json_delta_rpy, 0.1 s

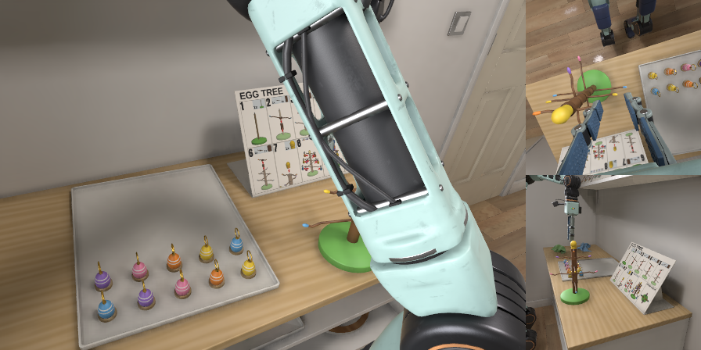R 418 -156 1083, -7 -1 -100, 2 100 -1, 44. Base. Camera -60 279 1424, 72 -41 -57, -45 -89 7

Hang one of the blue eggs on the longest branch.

{"arm": {"position": {"x": 1.0, "y": 22.3, "z": -8.9}, "rotation": {"roll": 0.1, "pitch": 1.0, "yaw": 4.1}}}
